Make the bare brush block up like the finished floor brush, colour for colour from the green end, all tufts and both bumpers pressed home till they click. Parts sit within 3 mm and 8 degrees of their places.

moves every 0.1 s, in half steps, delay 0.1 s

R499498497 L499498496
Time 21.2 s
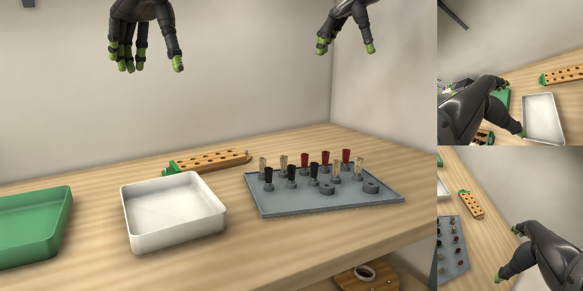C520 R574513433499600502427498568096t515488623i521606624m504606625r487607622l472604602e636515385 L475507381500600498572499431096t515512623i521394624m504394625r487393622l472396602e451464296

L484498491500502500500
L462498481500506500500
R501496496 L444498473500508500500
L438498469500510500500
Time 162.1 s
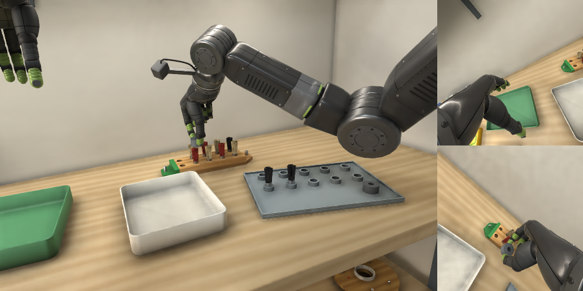C520 R480555417501600502458498591014t514526624i515564625m507545563r490543556l478541551e560532379 L432507364500600499556499417096t515512623i521394624m504394625r487393622l472396602e436469266

R433500531500510500500t503521494i503482494
R436502528499506502500
R442508523
R454522519
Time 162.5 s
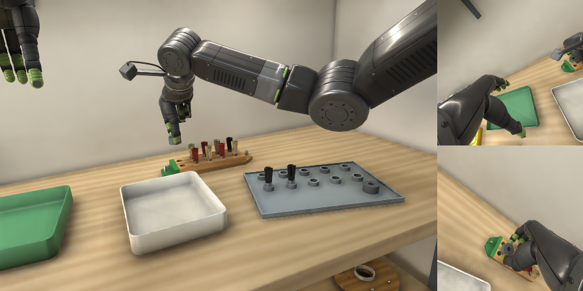C520 R466556424501600502464498593014t515526624i515564625m507545563r490543556l478541551e548523380 L432507364500600499556499417096t515512623i521394624m504394625r487393622l472396602e436470266

R466536514
R481542506
R491542501
R500538500
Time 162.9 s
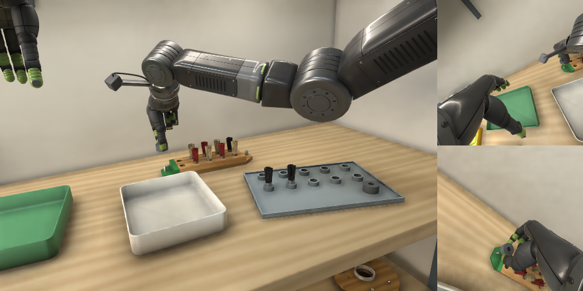C520 R460562426501600502464498593014t515526624i515564625m507545563r490543556l478541551e544521378 L432507364500600499556499417096t515512623i521394624m504394625r487393622l472396602e436470266

R503534499
R503528497
R503522497
R503512499
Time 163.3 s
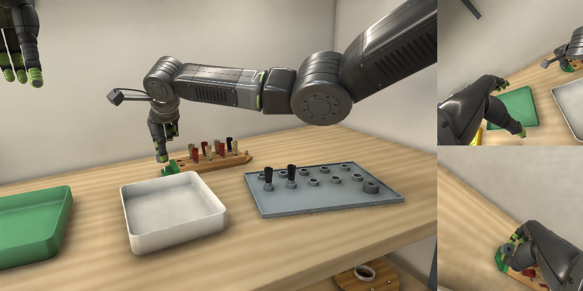C520 R460569426501600502464498593014t515526624i515564625m507545563r490543556l478541551e544522376 L433507364500600499556499417096t515512623i521394624m504394625r487393622l472396602e436470266

R504506501
hold
R504500499
hold
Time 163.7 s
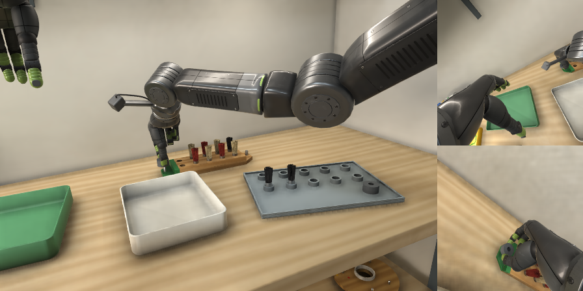C520 R460571426500600502464498593014t515526624i515564625m507545563r490543556l478541551e544522376 L432507364500600499556499417096t515512623i521394624m504394625r487393622l472396602e436470266

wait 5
R504496499
hold
hold
hold
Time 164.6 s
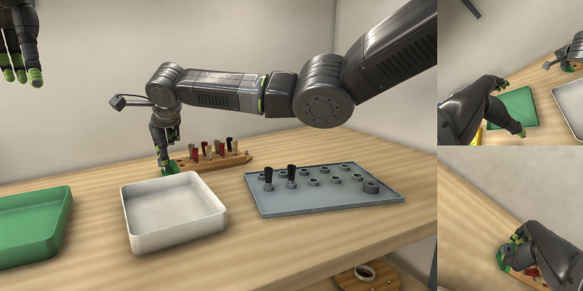C520 R460571426500600502464498593014t515526624i515564625m507545563r490543556l478541551e544523376 L432507364500600499556499417096t515512623i521394624m504394625r487393622l472396602e436470266

hold
R503498499
R504500499
hold
R504502499
R503502499
R503506499
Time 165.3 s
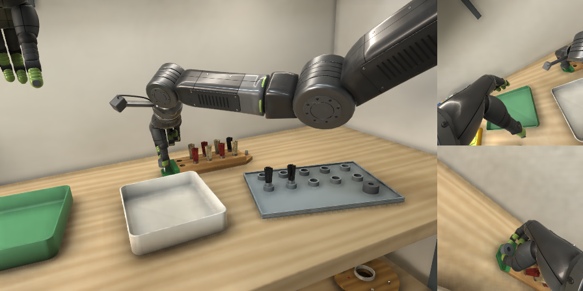C520 R460572426500600502464498593014t515526624i515564625m507545563r490543556l478541551e545523376 L433507364500600499556499417096t515512623i521394624m504394625r487393622l472396602e436470266

R502506501
R502508501
R503508499
R503508499
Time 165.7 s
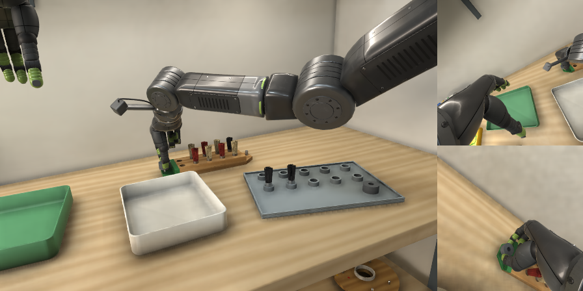C520 R460573426500600502464498593014t515526624i515564625m507545563r490543556l478541551e544523376 L432507364500600499556499417096t515512623i521394624m504394625r487393622l472396602e436470266

R503508499
R503508499
R503508499
R503506499
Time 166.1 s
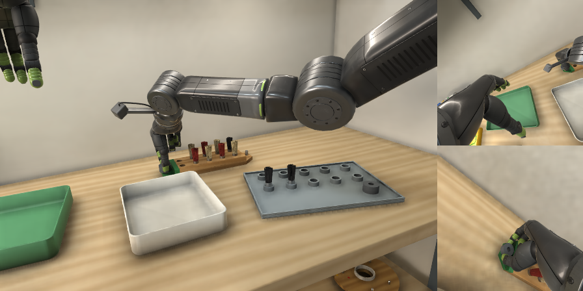C520 R460575426500600502464498593014t515526624i515564625m507545563r490543556l478541551e544523375 L432507364500600499556499417096t515512623i521394624m504394625r487393622l472396602e436470266

R503504499
R502504501
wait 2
R503500499
R503496499
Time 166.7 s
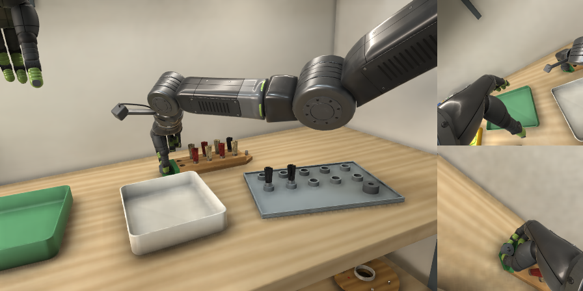C520 R460575426500600502464498593014t515526624i515564625m507545563r490543556l478541551e544523375 L433507364500600499556499417096t515512623i521394624m504394625r487393622l472396602e436470266

R503494499
R503492499
hold
hold
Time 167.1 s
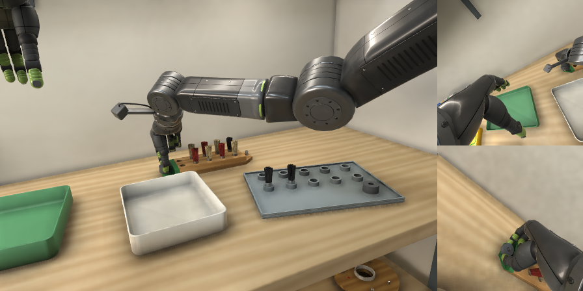C520 R460575426501600502464498593014t515526624i515564625m507545563r490543556l478541551e544523375 L432507364500600499556499417096t515512623i521394624m504394625r487393622l472396602e436470266

hold
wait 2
R500498500
R500500500t501516496i503486496
Rt500505499i501495499
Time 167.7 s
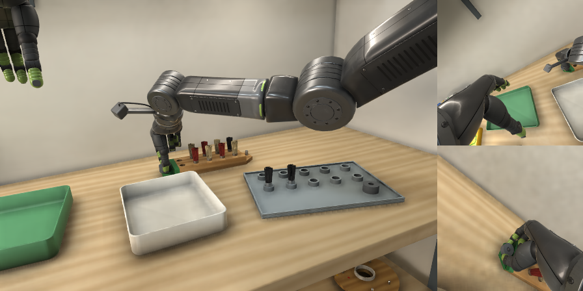C520 R460575426500600502464498593014t515526624i515564625m507545563r490543556l478541551e544523375 L432507364500600499556499417096t515512623i521394624m504394625r487393622l472396602e436470266

R503498499t500499500i500501500
Rt500499500i499501500
Rt500498500i500501500
Rt500498500i500502500
Rt500494500i500507500m500499502r500499501l500499501
Ri500508500m500499505r500499502l501498503
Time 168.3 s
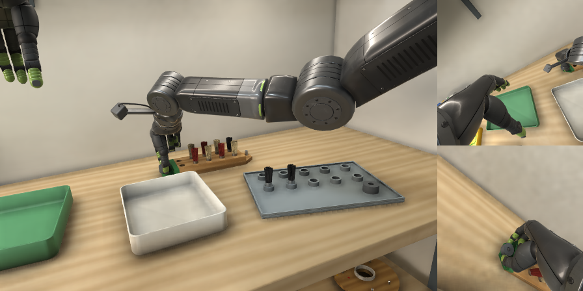C520 R460575426500600502464498593020t515522624i515569626m507545564r490543556l478541551e544523375 L432507364500600499556499417096t515512623i521394624m504394625r487393622l472396602e436470266

Rt500497500m500498507r500498506l500498505
Ri500502500m499499507r500499504
Rm499500506r500497504
Rr500498503l500501503
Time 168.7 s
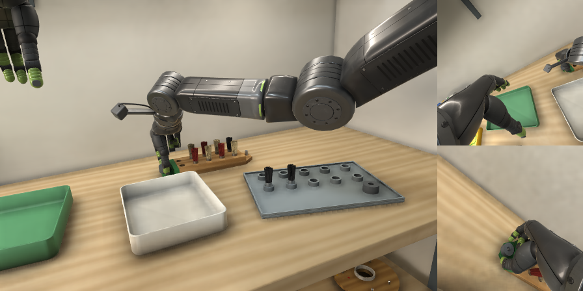C520 R460575426500600502464498593025t515519624i515575626m506543572r490541561l478539556e544523375 L432507364500600499556499417096t515512623i521394624m504394625r487393622l472396602e436470266

Rr500499503
Rl501500502
Rr500500502
Rr500501502l500500501
Rl500500501
Re494500492
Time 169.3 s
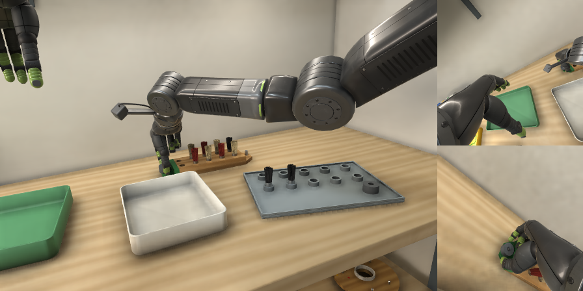C520 R460575426500600502464498593026t515519624i515575626m506543574r490540566l478540559e544523375 L432507364500600499556499417096t515512623i521394624m504394625r487393622l472396602e436470266

Re490504484
hold
hold
hold
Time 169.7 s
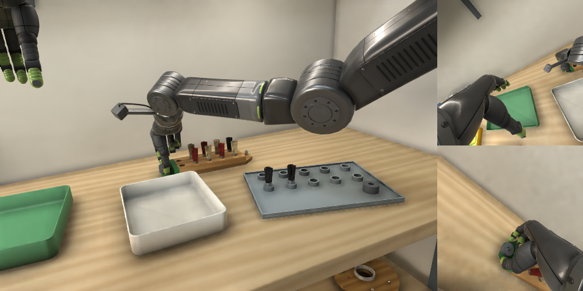C520 R460575426500600502464498593026t515519624i515575626m506543574r490540566l479540559e543524373 L432507364500600499556499417096t515512623i521394624m504394625r487393622l472396602e436470266

hold
R503496499e490504486
Re485506476
Re484508472
hold
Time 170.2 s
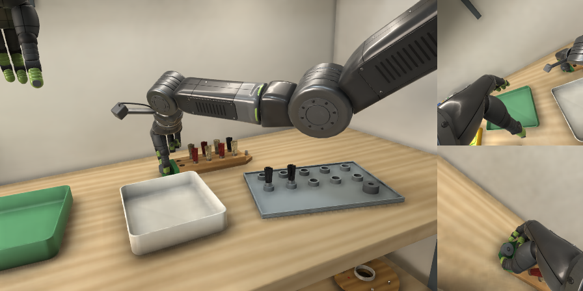C520 R460575426500600502464498593026t515519624i515575626m506543574r490540566l479540559e541525370 L432507364500600499556499417096t515512623i521394624m504394625r487393622l472396602e436469266

Re491502489
hold
hold
hold
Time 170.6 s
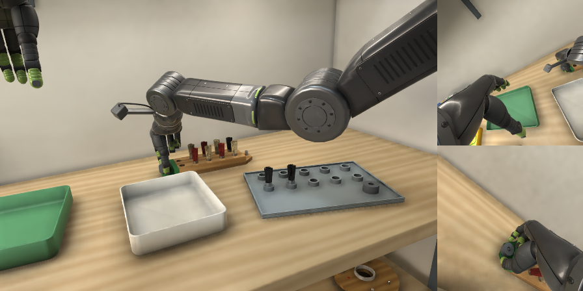C520 R460575426500600502464498593026t515519624i515575626m506543574r490540566l479540559e541526368 L432507364500600499556499417096t515512623i521394624m504394625r487393622l472396602e436470266

R503494499
R503490499
R503484499e503492511
R502478501
R504468501
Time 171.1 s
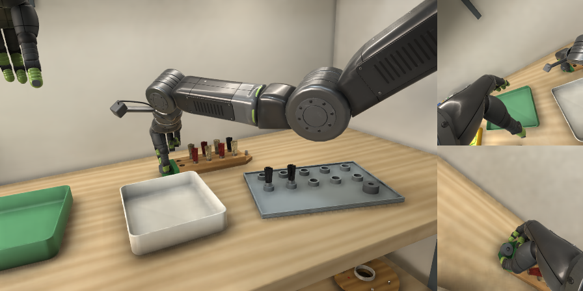C520 R460573426500600503464498593026t515519624i515575626m506543574r490540566l479540559e541525370 L432507364500600499556499417096t515512623i521394624m504394625r487393622l472396602e436469266

R504462499
R504454499
R504448499
R516444495
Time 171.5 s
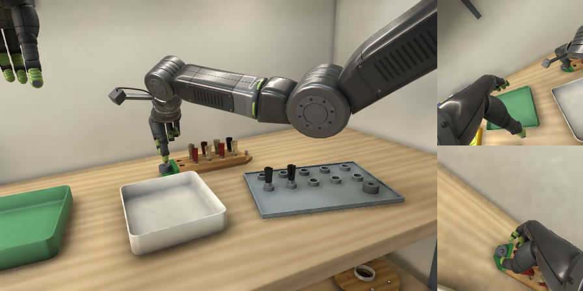C520 R461565426500600503464498593026t515519624i515575626m506543574r490540566l479540559e541525371 L432507364500600499556499417096t515512623i521394624m504394625r487393622l472396602e436469266

R533448488500498500500e525516512
R555466480500492500500e556532522
R569484476500486500500e579538534
R580498475500482500500e595536539
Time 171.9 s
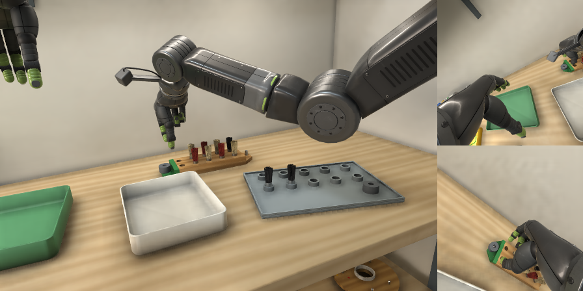C520 R469558423500600503460497592026t515519624i515575626m506543574r490540566l479540559e551530374 L432507364500600499556499417096t515512623i521394624m504394625r487393622l472396602e436469266

R585502473498482499500e598534534
R589500472498480499500
R590500468499480497500
R593500465499480497500
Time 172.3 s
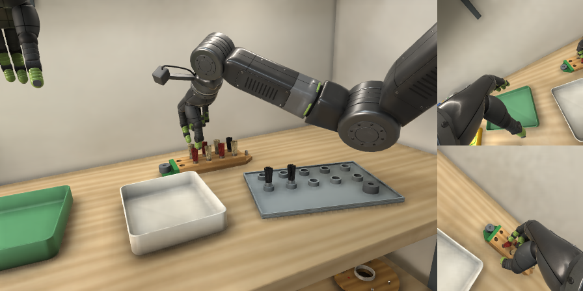C520 R486558418500600503449497586026t515519624i515575626m506543574r490540566l479540559e570537379 L433507364500600499556499417096t515512623i521394624m504394625r487393622l472396602e436470266

R594500463498478499500
R596502464498478499500
R596502464500478500500
R596502464500478500500
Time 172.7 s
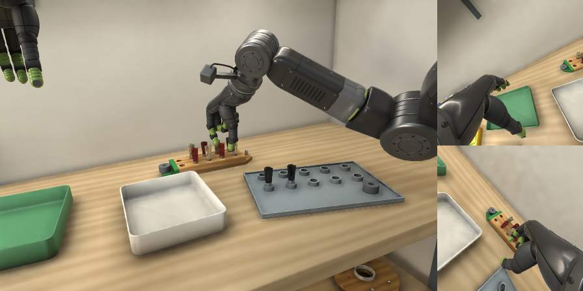C520 R504558411499600503437497578026t515519624i515575626m506543574r490540566l479540559e589542378 L433507364500600499556499417096t515512623i521394624m504394625r487393622l472396602e436470266

R594500463498478499500
R593498467498480499500e607488495
R590498470498480499500
R587498472500480500500
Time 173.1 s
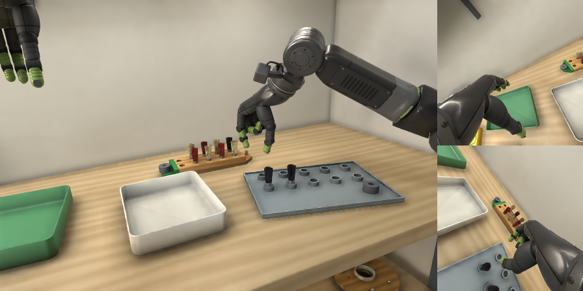C520 R522558405499600503427497568026t515519624i515575626m506543574r490540566l479540559e610540376 L433507364500600499556499417096t515512623i521394624m504394625r487393622l472396602e436470266

R584500468500480500500
R579500469501482498500
R575502470499484497500
R570504472498490499500
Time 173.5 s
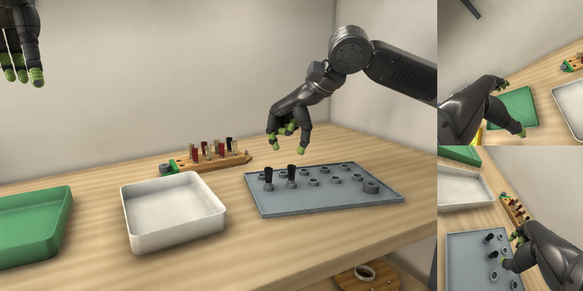C520 R538559399499600503419497559026t515519624i515575626m506543574r490540566l479540559e630534372 L433507364500600499556499417096t515512623i521394624m504394625r487393622l472396602e436470267

R566506473500494500500
R559508475
R551510479
R544512483
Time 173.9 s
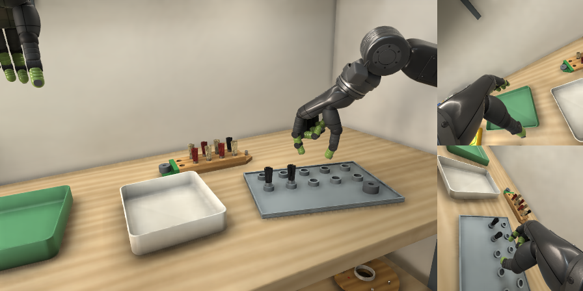C520 R550560395498600503417497556026t515519624i515575626m506543574r490540566l479540559e643529364 L433507364500600499556499417096t515512623i521394624m504394625r487393622l472396602e436470267

R536512486
R529510488
R524508491
R517506493
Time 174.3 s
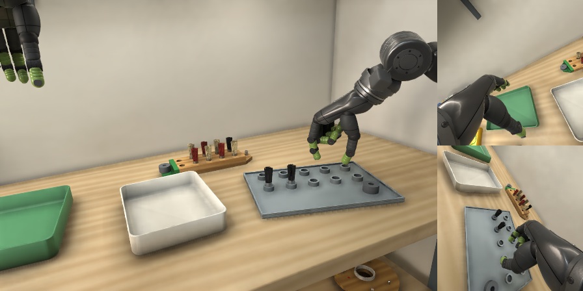C520 R557563392499600503417497556026t515519624i515575626m506543574r490540566l479540559e649527357 L433507364500600499556499417096t515512623i521394624m504394625r487393622l472396602e436470267

R510504495
hold
hold
R503498497
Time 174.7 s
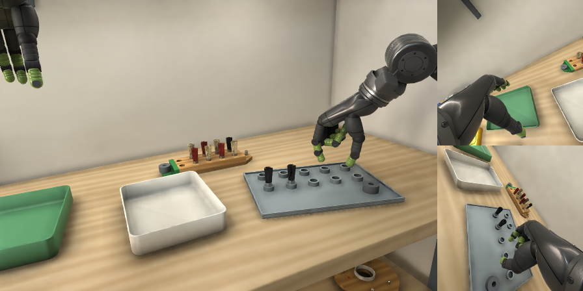C520 R558563392499600503417497556026t515519624i515575626m506543574r490540566l479540559e650527356 L432507364500600499556499417096t515512623i521394624m504394625r487393622l472396602e436470267

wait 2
Re491516489
Re476540469
Re460560453
Re450566448
